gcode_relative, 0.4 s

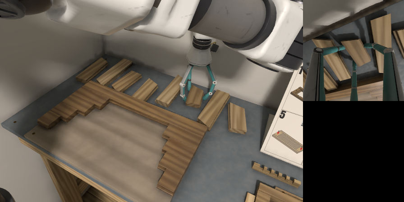R 558 -425 13, 0 0 -100, -96 -29 0, 67, tips 0 -35 199, 39 23 201, -31 23 200. Base. Camera -146 -335 563, 76 7 -65, 12 -99 3

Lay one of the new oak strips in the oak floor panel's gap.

G91 G1 X-5.5 Y9.0 Z41.8 A0.0 B0.2 C-3.5 S51.7
